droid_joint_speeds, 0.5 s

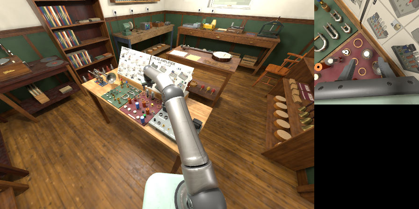R joints -18 61 13 44 -13 53 5, 774 303 149, 36 15 -92, 39 -92 0, 56. Torso joints 505. Head 5 46. Camera 13 157 718, 70 6 -72, 8 -100 0

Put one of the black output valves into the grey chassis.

[-0.03, 0.13, -0.01, -0.21, 0.00, 0.05, 0.01, 0.49, 0.000, 0.00, 0.00]
